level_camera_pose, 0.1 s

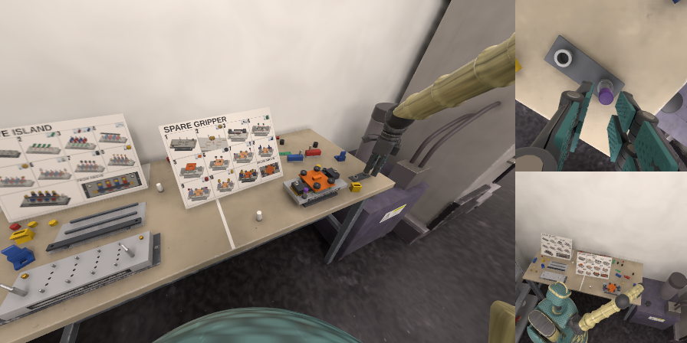R 495 454 584, 0 100 0, 72 0 69, 28. Base. Camera 502, 0 63 78, 100 0 0
R624613396500600500572500569028 B500500500

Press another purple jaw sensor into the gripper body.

R624613396501600500572500569028
